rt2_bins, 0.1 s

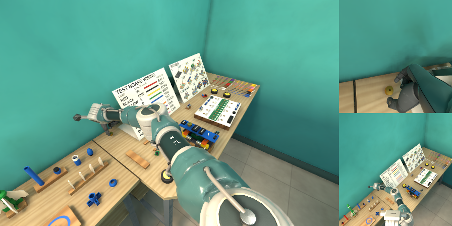R 746 -364 799, -1 0 -100, 71 -71 0, 26, tips 15 18 124, 15 76 125, 6 44 74, -10 40 66, -21 39 59. Base. Head -53 37. Camera 107 -74 1381, 48 -64 -60, -80 -60 0

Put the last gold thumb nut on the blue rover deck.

0 128 128 125 128 128 128 184 128 128 128 128 128 128 128 128 128 128 128 128 128 128 128 128 128 128 128 128
